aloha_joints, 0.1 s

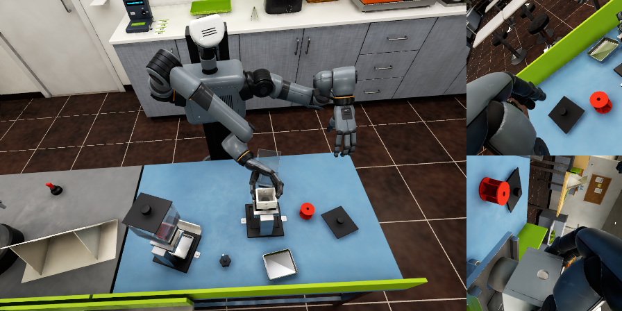R joints 142 17 -120 103 -151 36 -113, 563 165 945, 89 -5 -46, 6 100 1, 64, tips 16 9 124, 27 89 125, 6 90 124, -16 87 121. L joints -1 63 44 131 75 -105 21, 416 441 1035, 0 0 -100, -100 0 0, 96, tips 17 13 122, 29 -106 123, 6 -107 125, -18 -107 121. Torso joints 530. Base. Camera 969 71 1707, -62 -1 -78, 7 99 -7
[-0.026, 1.102, 0.761, 2.281, 1.317, -1.828, 0.361, 1.00, 0.017, 0.013, 0.122, 0.029, -0.106, 0.123, 0.006, -0.107, 0.125, -0.018, -0.107, 0.121, 2.474, 0.301, -2.092, 1.798, -2.637, 0.629, -1.977, 0.67, 0.016, 0.009, 0.124, 0.027, 0.089, 0.125, 0.006, 0.090, 0.124, -0.016, 0.087, 0.121, 0.530, 0.000, 0.000, 0.000]

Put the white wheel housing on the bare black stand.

[-0.026, 1.102, 0.762, 2.282, 1.317, -1.828, 0.362, 1.00, 0.017, 0.013, 0.122, 0.029, -0.106, 0.123, 0.006, -0.107, 0.125, -0.018, -0.107, 0.121, 2.460, 0.297, -2.091, 1.803, -2.652, 0.645, -1.971, 0.52, 0.019, 0.033, 0.121, 0.026, 0.074, 0.125, 0.006, 0.081, 0.124, -0.017, 0.087, 0.121, 0.530, 0.000, 0.000, 0.000]
